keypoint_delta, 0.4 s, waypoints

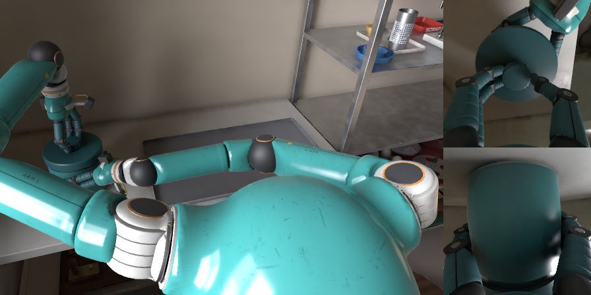R -370 646 740, -84 35 41, -44 0 -90, 126, tips 0 -81 142, 12 73 147, -12 74 146. L -383 555 749, 0 100 1, 4 1 -100, 37, tips 0 27 145, 12 -27 146, -12 -27 146. Base. Camera 1534, 1 60 80, 100 -2 0

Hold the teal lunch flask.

R499500500499500497503501505t500516506i500484505m500481506 L500500500501501492500501505t500504500i500496500m500496500 B500500500
